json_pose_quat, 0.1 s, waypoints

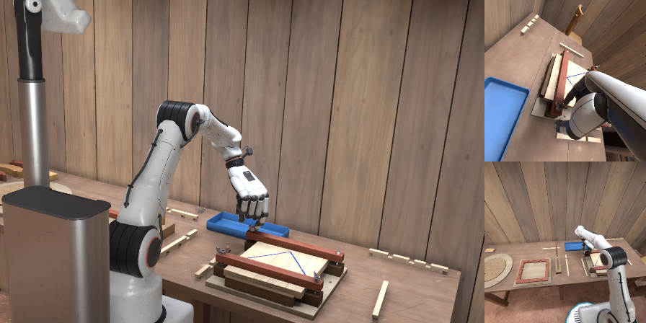R 679 -36 125, 3 9 -100, -31 -95 -9, 28, tips 21 33 177, 21 103 177, 9 62 100, -14 58 90, -31 56 81. Base. Camera -825 -661 790, 88 39 -27, 42 -91 6
{"arm": {"position": [0.679, -0.036, 0.125], "rotation": [0.047, -0.986, 0.157, -0.005], "gripper": 0.028, "thumb": [0.021, 0.033, 0.177], "index": [0.021, 0.103, 0.177], "middle": [0.009, 0.062, 0.100], "ring": [-0.014, 0.058, 0.090], "little": [-0.031, 0.056, 0.081]}, "base": [0.000, 0.000, 0.000]}

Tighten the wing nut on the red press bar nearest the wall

{"arm": {"rotation": [0.043, -0.987, 0.154, -0.010], "gripper": 0.027, "thumb": [0.022, 0.034, 0.176], "index": [0.021, 0.100, 0.178], "middle": [0.009, 0.062, 0.105], "ring": [-0.014, 0.058, 0.093], "little": [-0.030, 0.056, 0.082]}}
